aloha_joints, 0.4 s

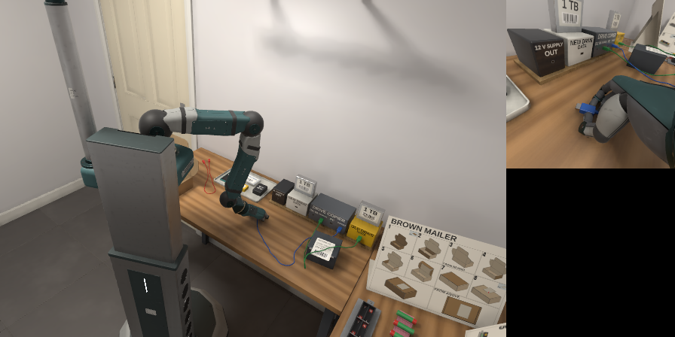R joints 61 87 112 -66 45, 297 -350 -4, 52 -5 -85, -9 -100 0, 6, tips 18 31 106, 18 60 107, 6 44 68. Torso joints 868. Base. Camera -830 -506 1005, 83 15 -54, 21 -98 6
[1.057, 1.513, 1.963, -1.154, 0.791, 0.06, 0.018, 0.031, 0.106, 0.018, 0.060, 0.107, 0.006, 0.044, 0.068, 0.868, 0.000, 0.000, 0.000]

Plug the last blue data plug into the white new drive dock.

[1.062, 1.557, 1.943, -1.236, 0.897, 0.00, 0.019, 0.040, 0.102, 0.020, 0.051, 0.102, 0.007, 0.044, 0.068, 0.868, 0.000, 0.000, 0.000]
